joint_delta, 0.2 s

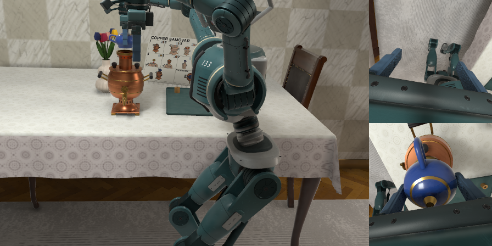R joints -16 129 10 71 -52 94 -9, 416 -530 1128, 1 0 -100, 0 -100 0, 93. L joints -13 143 46 95 145 -101 40, 352 223 1230, 0 0 -100, 0 -100 0, 110. Torso joints 342. Base. Camera 334 1353 1466, -11 -92 -37, -99 9 5

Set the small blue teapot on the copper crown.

R503500499503500500502495 L500499500500500500500500 B500500500
